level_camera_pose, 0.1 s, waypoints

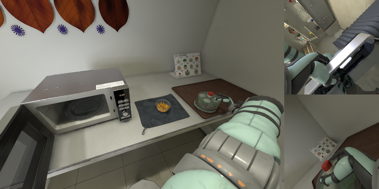R 554 428 562, -69 6 72, 73 0 69, 38, tips 13 5 105, 13 74 105, 5 37 62. L -404 409 -42, 82 7 56, -56 -1 83, 25, tips 13 -21 104, 17 -58 105, 3 -58 105. Base. Head -38 36. Camera 1568, 0 59 81, 100 0 0
R639607390431506572573500569038t500500500i500500500m500500500 L399602240582507556444499583025t500500500i500500500m500500500 B500500500 E500500

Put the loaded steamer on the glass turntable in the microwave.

R644609391435499576576500565037i500501500m500500501 L399602240582507556444499583024 B500501500 E499501
